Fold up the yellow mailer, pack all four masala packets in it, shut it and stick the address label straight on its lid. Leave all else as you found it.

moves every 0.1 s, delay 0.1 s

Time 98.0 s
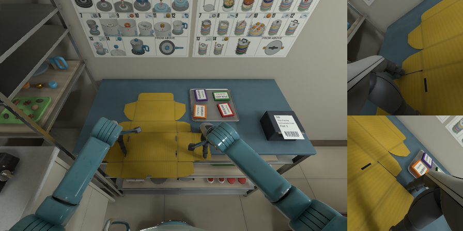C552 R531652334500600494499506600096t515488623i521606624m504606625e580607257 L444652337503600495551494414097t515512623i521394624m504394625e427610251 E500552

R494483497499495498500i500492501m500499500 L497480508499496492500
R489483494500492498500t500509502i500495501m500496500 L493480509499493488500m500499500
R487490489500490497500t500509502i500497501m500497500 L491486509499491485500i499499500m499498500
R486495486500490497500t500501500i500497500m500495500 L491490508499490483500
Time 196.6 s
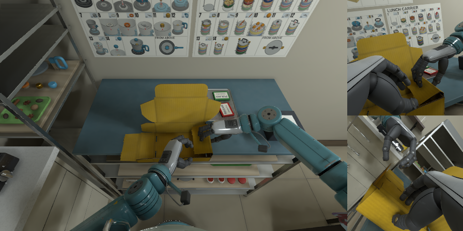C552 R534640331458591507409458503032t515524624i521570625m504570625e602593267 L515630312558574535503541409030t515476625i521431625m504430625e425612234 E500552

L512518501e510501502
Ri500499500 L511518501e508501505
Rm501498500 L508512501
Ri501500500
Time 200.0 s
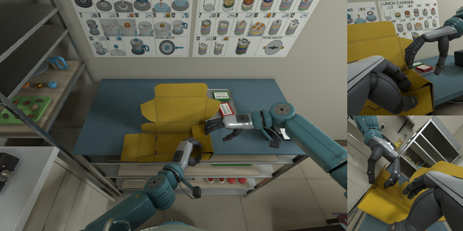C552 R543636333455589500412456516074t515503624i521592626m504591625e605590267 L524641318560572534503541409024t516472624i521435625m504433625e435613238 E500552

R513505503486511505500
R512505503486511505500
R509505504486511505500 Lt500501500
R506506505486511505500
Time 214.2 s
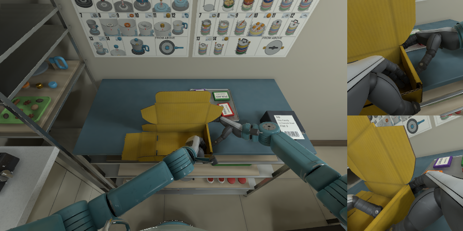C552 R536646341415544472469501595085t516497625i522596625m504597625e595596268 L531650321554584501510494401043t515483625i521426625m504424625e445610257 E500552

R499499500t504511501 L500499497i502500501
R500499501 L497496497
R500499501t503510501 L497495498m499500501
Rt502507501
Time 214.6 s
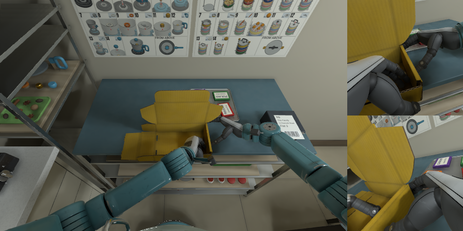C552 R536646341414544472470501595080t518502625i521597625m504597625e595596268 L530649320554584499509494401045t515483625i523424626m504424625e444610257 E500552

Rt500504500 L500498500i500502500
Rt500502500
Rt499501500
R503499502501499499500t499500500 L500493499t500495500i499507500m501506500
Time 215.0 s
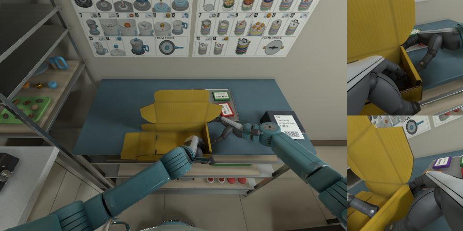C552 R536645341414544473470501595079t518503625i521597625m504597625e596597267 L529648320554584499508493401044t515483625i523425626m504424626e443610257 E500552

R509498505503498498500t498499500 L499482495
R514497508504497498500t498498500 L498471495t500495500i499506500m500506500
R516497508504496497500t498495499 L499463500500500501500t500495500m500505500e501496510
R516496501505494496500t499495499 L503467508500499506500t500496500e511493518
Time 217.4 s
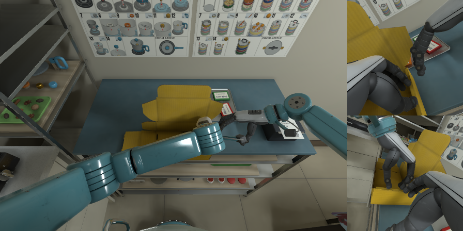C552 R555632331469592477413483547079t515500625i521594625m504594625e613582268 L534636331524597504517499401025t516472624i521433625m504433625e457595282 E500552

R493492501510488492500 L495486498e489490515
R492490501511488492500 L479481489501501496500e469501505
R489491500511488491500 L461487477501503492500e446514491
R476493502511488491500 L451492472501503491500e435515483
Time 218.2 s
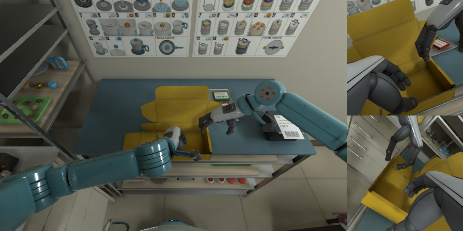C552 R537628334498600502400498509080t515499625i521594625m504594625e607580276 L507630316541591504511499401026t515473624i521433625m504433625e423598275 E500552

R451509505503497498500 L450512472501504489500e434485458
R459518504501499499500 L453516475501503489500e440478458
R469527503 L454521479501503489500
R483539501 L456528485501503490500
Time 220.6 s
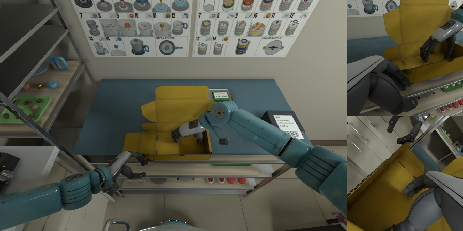C552 R515652336500600507400499505080t515499624i521593625m504594625e585591283 L473646306564577502502501400026t515473624i521433625m504433625e383584248 E500552

L500501521500499495500
L503501520500500494500t500500501m500499501
Rm499501501 L508502518500500494500
Ri499500500 L512502515500500493500
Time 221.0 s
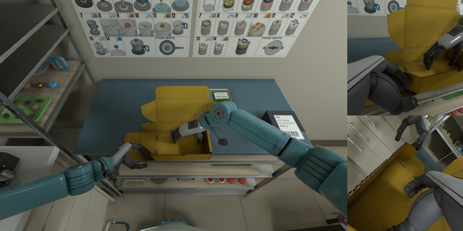C552 R515652336500600507400500505083t515498624i522599625m504593624e585591283 L474646314570572502502500400026t515473624i521434625m504432625e385585251 E500552

Rt499504501i499499500 L515503510500500492500i500497501
Ri500498500 L517503507500500492500
Ri500497501m500502502 L518503505500500493500i500496501
Rt500505501i500497501 L518503504500500494500
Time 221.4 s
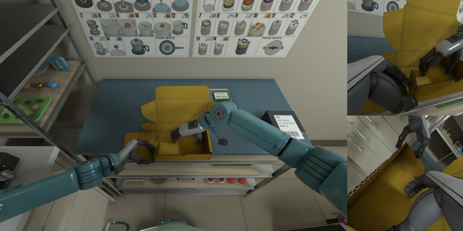C552 R515652336500600507400500505083t515498624i521598625m504593624e585591283 L481646318577563502502500400026t515473625i521433626m504432626e390590253 E500552

Ri500496501m500503502 L518503504500500495500
Rt500505501i500496501 L519502503500500496500i501499500
Rt500505501i500496501 L519501502500500497500i501500500
Ri500496501m499504502 L517501502500499498500e512508504
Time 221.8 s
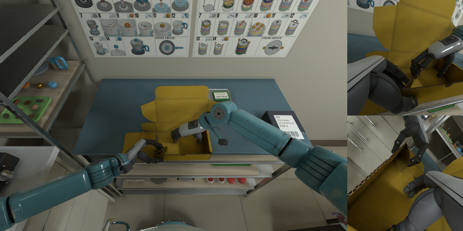C552 R515652336500600508400499505082t515498624i521596625m504593625e585591283 L489647319582558502502500400028t515474625i521431626m504432626e395595253 E500552

Rt500504501i500498501m499502501 L510501502i500501500e507504503
Rt500508501i500495501m500499500 L504501502500500499500t500500499i500502499
Rt500515501i500491501m500496500 Lt500499499i500502500
Rt501524500i500485501m500493500
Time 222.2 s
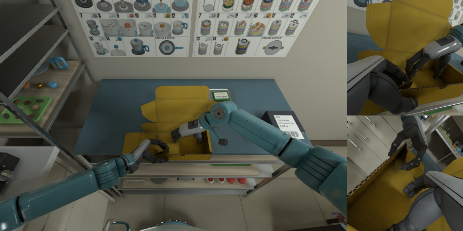C552 R515652336500600508400499505081t515499625i521595626m504593625e585591283 L493647319583556502503500400028t515475625i522432625m504432626e399597254 E500552

Rt501529499i499482500m500492499
Rt501524499i499484500m500495499 Li499502500
Rt501511500i500490500m500501500 Lt500498500
Rt501499500i500497500m500504501 L498500501500500501500i499501499
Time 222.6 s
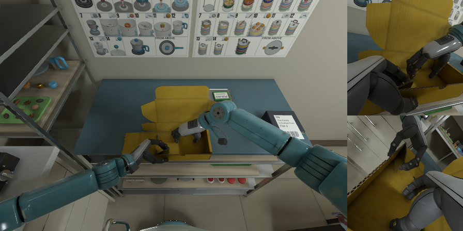C552 R515651336500600507400500505056t514516625i520588626m504585625e585591283 L493647319583556502503500400028t515475624i521433626m504432626e399598254 E500552

Rt501494500i501500500m500505501 L487499500500500503500
Rt501492500i500502500m500504500 L475498498500500506500t500497499
Rt501490500i500503500m500503500 L467498497499500507500
Rt501489500i500504500m500503500 L464498499499500508500t500498500i501501500
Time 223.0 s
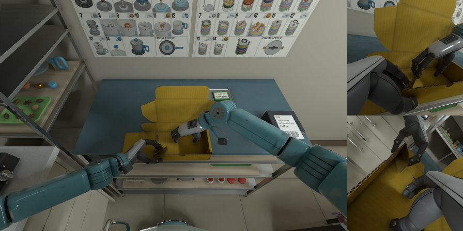C552 R515651336500600507400500505059t514515625i521587626m504591625e585591283 L486647318579561502503500400026t515473624i521433625m504432626e395594253 E500552

Rt501488500i501505500 L464497506500500507500t500501500i501500500
Rt501489500 L465497513500499506500
Ri501505500 L469497528500497502500t500501500
Rt501493500m500501500 L474498541500496498500
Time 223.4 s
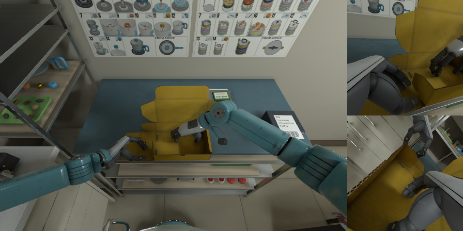C552 R515651337500600507400500505068t514508625i521588626m504593626e585591283 L470646322573568503504500400026t515473624i521433625m504432626e385585254 E500552

L477499547500494496500
Ri500505500 L478499548500493496500
L481500547500491496500
L485501548501491496500
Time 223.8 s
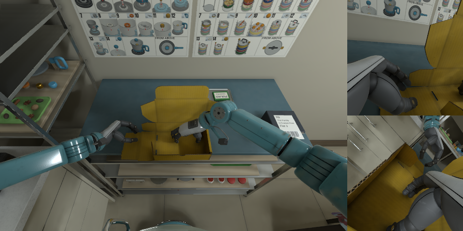C552 R515651337500600507400499505073t515504625i521589626m504594626e585591283 L460645341576564510513500401026t515473624i521433625m504432626e386582262 E500552

L496504549501492496500
Rt501497499i501505499 L508506547501494497500
L518505528501497497500
L523503508
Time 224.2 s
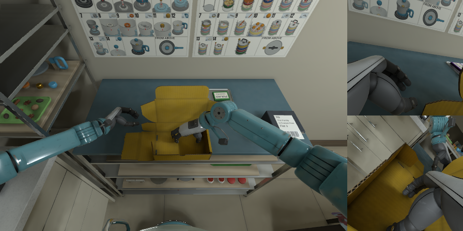C552 R515652336499600507400499505073t515503625i521589626m504594626e585591283 L460646361579559518523500403026t515473624i521433625m504432626e395584272 E500552

Rt500497500 L525502497500499498500
L525502494500499498500
L517502488501501497500
L505502483501503496500t500501501
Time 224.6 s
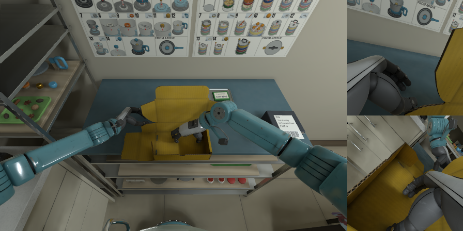C552 R515652336500600507400499505074t515502625i521589625m504594626e585591283 L470647360580556519523500403026t515473624i521433625m504432626e402589273 E500552

L502502481501504495500
L505502482501504494500t500502501
L510502485501505492500
L514503489501506492500
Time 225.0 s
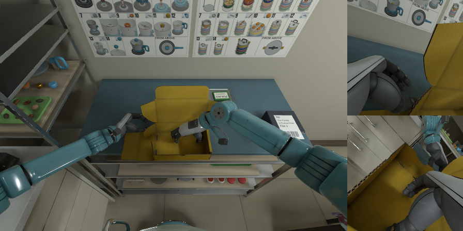C552 R515652336500600507400499505074t515502625i521589625m504594626e585591283 L473647352586550515518500402025t515473625i521433625m504432626e400592267 E500552

L517504492501506492500e511508500
L519504495501506492500t500503500e515509502
L520504497500505492500t501504500
L519503499500505493500
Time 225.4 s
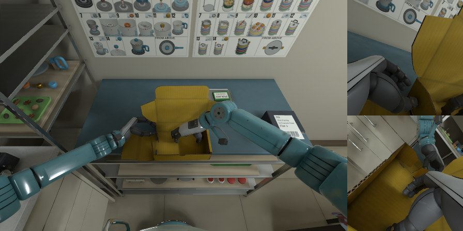C552 R515652337500600507400499505074t515502625i521589625m504594626e585591283 L480648348592539508509500400026t515473625i521433625m504432626e404595267 E500552

L519503500500504495500t501502500
L518502500500502496500
L519502500500501497500
L518502500500502498500t500499500
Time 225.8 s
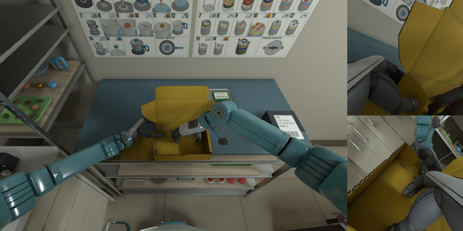C552 R515652336500600507400499505074t515502625i521589625m504594626e585591283 L488648347595531504504500400029t515476624i521433625m504432626e411597270 E500552

L511501500
L504501500500500499500t500495499i499502500m500502499
Lt501491498i499505499m500504498
Lt501487497i499508498m500505498
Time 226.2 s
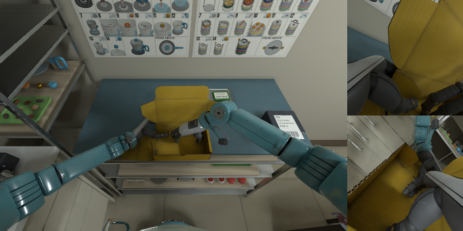C552 R515652336500600507400499505074t515502625i521589625m504594626e585591283 L492648347596530503503500400027t515474624i521432625m504433625e414598271 E500552

Lt501490498i500508498
Lt500496499i500508498m500505499
Lt499501501i500504500m500503500
Lt499504501i500502500m500501500
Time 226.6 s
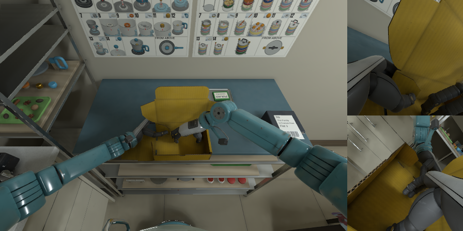C552 R515652336500600507400499505074t515502625i521589625m504594626e585591283 L492648347596529503503500400016t516465622i521435625m504435625e415599271 E500552

Lt499504501i500501500
L498500500500500501500t499504501i500501500
L488499501500500503500t499504501i500501500
R502510498 L476498502500500506500m500501500
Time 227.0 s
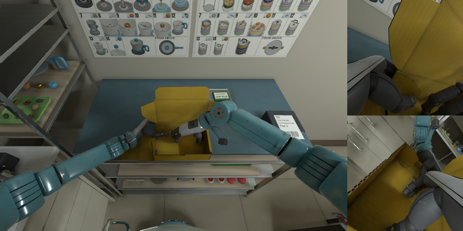C552 R515652336500600507400499505074t515502625i521589625m504594626e585591283 L491648347595530503503500400022t515470624i521433625m504435625e414598271 E500552

L468497503500500507500t500502500i500500499
L466497503500500508500t501499500i500501500m500502500
L465497502500501509500t501500500i500499500m500498500
L465496500500501510500t500501500i500499500m500497500
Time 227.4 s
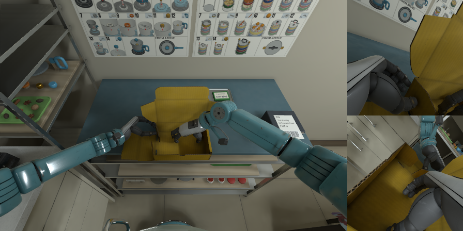C552 R515652337500600507400499505074t515502625i521589625m504594626e585591283 L478647348591541503503501400023t515472624i521434625m504436625e405593271 E500552

L472495494501503513500
L481493489503505515500i500499500
L485492486504505515500
L486493485504506515500
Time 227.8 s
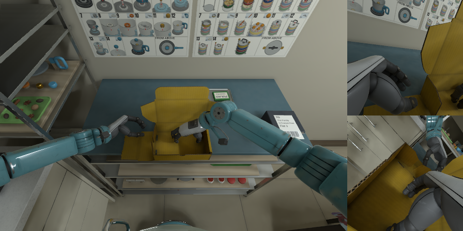C552 R515652336500600507400499505074t515502625i521589625m504594626e585591283 L467645345582558500498504400026t515473624i521433625m504433625e393583271 E500552

L486493484503506516500
L487493486503505515500
L492496491502503509500
hold
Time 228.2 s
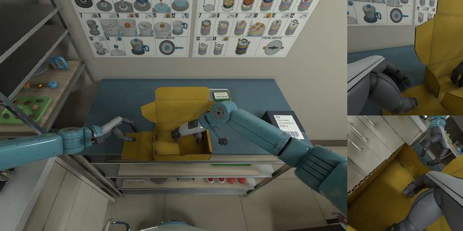C552 R515652337500600507400499505075t515502625i521589625m504594626e585591283 L461642338567574499490508401026t515474624i521433625m504433625e385572271 E500552

L500501500
hold
L499500501500501500500t500503500i500497500m500497500
L497499497505506503500t500509500i500491500m500491500
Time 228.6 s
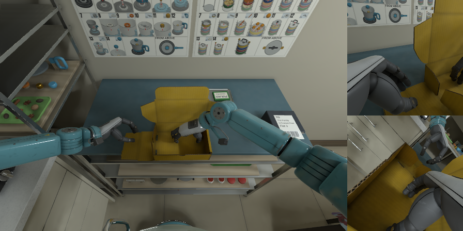C552 R515652336500600507400499505075t515502625i521589625m504594626e585591283 L460642337567574498489508401026t515474624i521433625m504433625e384570271 E500552

L495497494510511507500t500513500i500487500m500487500
L494496492511513508500
L494496491511513508500
L493497491512513508500
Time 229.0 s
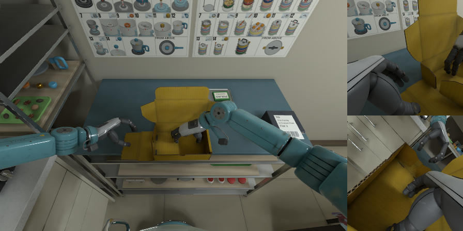C552 R515652337500600507400499505075t515502625i521589625m504594626e585591283 L458641335559581499473519406051t515485624i521420625m504420625e382569269 E500552

L493496491512513508500
L493497492512513508500
L494497492512513508500
L494497491512513508500
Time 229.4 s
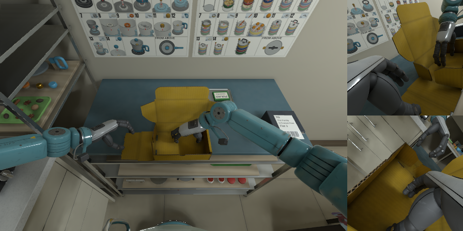C552 R515652336500600507400499505075t515502625i521589625m504594626e585591283 L455640331549587504453531417053t515487624i521420625m504419625e379567266 E500552

L493496491511513508500
L493497491511513508500
L493497491512512507500
L495499489512510505500
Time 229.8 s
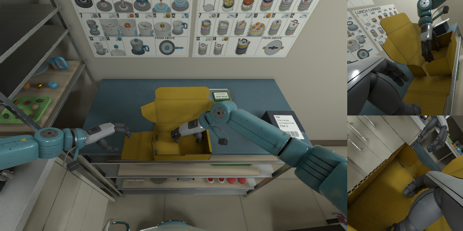C552 R515652336500600507400499505075t515502625i521589625m504594626e585591283 L451638327540591511434537434053t515487624i521420625m504419625e377565263 E500552

L496501488512506503500
L499504489512500499500
L500506489511495495500
L500508488511493493500
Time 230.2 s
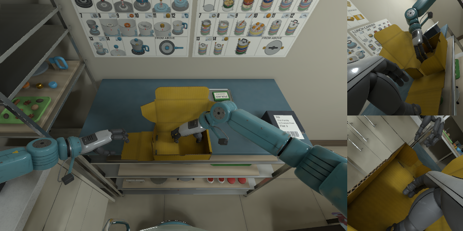C552 R515652336500600507400499505075t515502625i521589625m504594626e585591283 L450638322539589525430546445053t515487624i521420625m504419625e375569254 E500552

L500509488512492493500e514535453
L500510487513491493500
L500510486514491492500
L499512484515490492500
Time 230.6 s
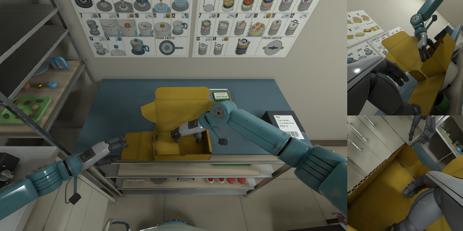C552 R515652336500600507400499505075t515502625i521589625m504594626e585591283 L451641317544578545442563448053t515487624i521420625m504419625e381584234 E500552

L499512484515490492500
L500511485513490493500
L501507491508494495500
L501504497503498498500
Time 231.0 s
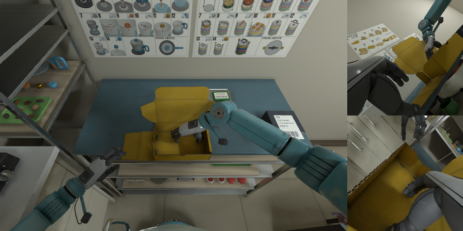C552 R515652337500600507400499505075t515502625i521589625m504594626e585591283 L451645311544562565457578455053t515487624i521420625m504419625e397597215 E500552

hold
hold
L501517505
L501531510
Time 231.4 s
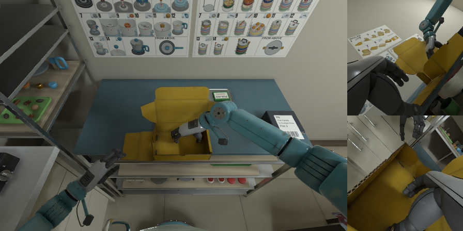C552 R515652337500600507400499505075t515502625i521590625m504594626e585591283 L451646311544560566458579456053t515487624i521420625m504419625e400598213 E500552

L504523515
L508508518
L510501520
L509498519
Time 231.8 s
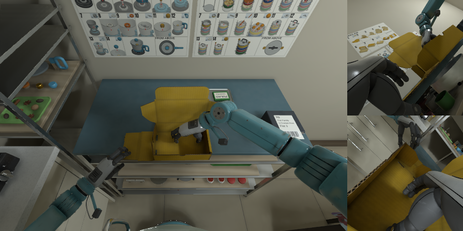C552 R515652337500600507400499505075t515502625i521590625m504594626e585591283 L453654318544560566458579456053t515487624i521420625m504419625e404603221 E500552

L505490513
L503481506500501500500
L502475502500504501500
L503471502499506501500
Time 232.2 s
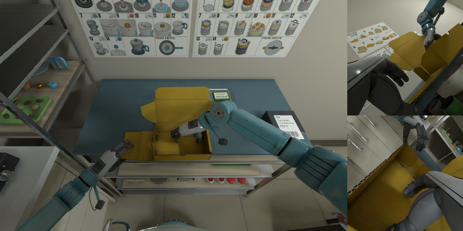C552 R515652337500600507400499505075t515502625i521590625m504594626e585591283 L455648322545560566457579457053t515487624i521420625m504419625e404603224 E500552

L506470504499506500500
L509471505500507500500t500499500
L512472504500507500500
L514473504500507500500
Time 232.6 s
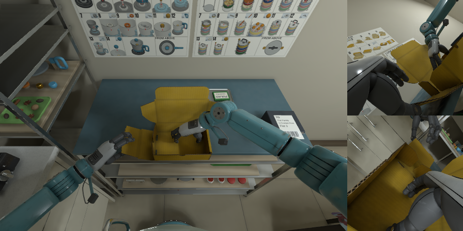C552 R515652337500600507400499505075t515502625i521590625m504594626e585591283 L459636323550562561452578460054t515488624i521420625m504419625e395597227 E500552

L518475503500507500500t500497500
L520477502499506500500
L522480501499505500500
L523483501500505501500
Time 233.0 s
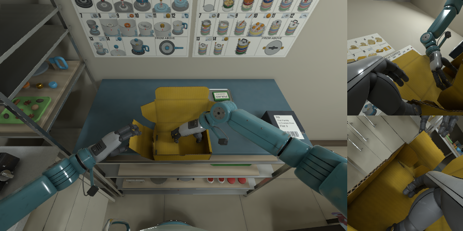C552 R515652336500600507400499505075t515502625i521590625m504594626e585591283 L467625323555562556449578464054t515488624i521420625m504419625e389593233 E500552

L521488501t501497500
L515493501500502500500
L508497500
L503499501
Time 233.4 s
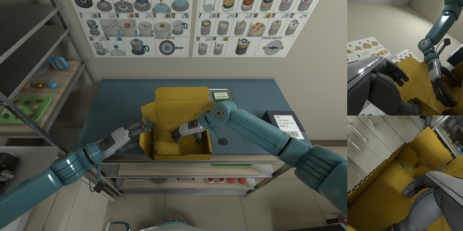C552 R515652337500600507400499505075t515502625i521590625m504594626e585591283 L474621324557563553446577466053t515487624i521420625m504419625e388592239 E500552

hold
hold
R502508498t501511500i500494500m500487500 L513497501499501500500
R502506498t501523499i500486500m500483499 L526495501499503501500
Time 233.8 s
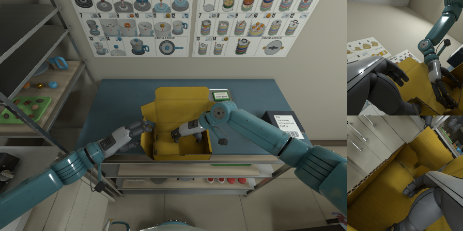C552 R515652337500600507400499505075t515502625i521590625m504594626e585591283 L475621324557563553446577466052t515486624i521420625m504419625e389592239 E500552

Rt502537494i500476498m500480497 L531495501499504501500
R502506499t504545490i500470496m500483497 L530498501499504502500
Rt504536488i500471494m500486497 L528503501499505502500
Rt499481503i501507501m500505502 L526508501499505502500
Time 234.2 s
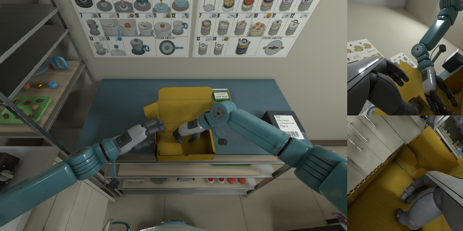C552 R515652336500600507400500505013t517541619i520566623m504571623e585591283 L488619323559564549443576469052t515486624i521420625m504419625e392593247 E500552

Ri501520504 L523513501499505503500
Ri501526505m500512503 L520516500499506503500t501500500
Rt499485502i501523502m500508501 L517521501498506502500t501501500
Rt500492501i501521501m500503500 L513523501498505502500
